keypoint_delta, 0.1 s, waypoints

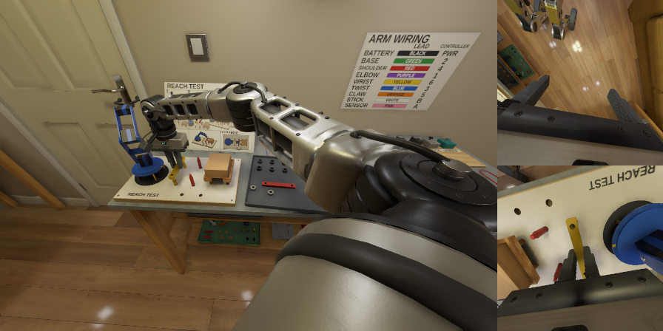R -260 383 464, 0 100 0, -100 0 5, 15. L -364 112 -199, 0 100 0, -67 0 -75, 110. Base. Head -48 40. Camera 455, 0 64 77, 100 0 0

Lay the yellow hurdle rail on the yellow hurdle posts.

R501505500484499501514499499 L500500499 B500500500 E502499
